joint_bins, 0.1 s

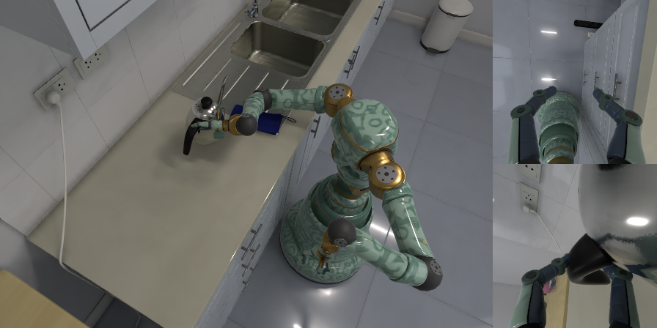R joints 83 34 -55 105 1 -91 -145, 571 -168 1041, 92 -36 -14, -28 -38 -88, 12, tips 0 -6 93, 0 16 96. L joints 79 85 -43 122 -94 102 -11, 358 330 951, 32 11 -94, 68 -72 15, 38, tips 0 25 96, 0 -24 97. Torso joints 243. Camera 602 538 1869, -15 -53 -84, -96 28 0

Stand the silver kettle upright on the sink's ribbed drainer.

124 145 136 136 143 137 125 0 128 128 128 128 128 128 128 128 128 128 128 128 128 116 128 128 128 128 128 128 128
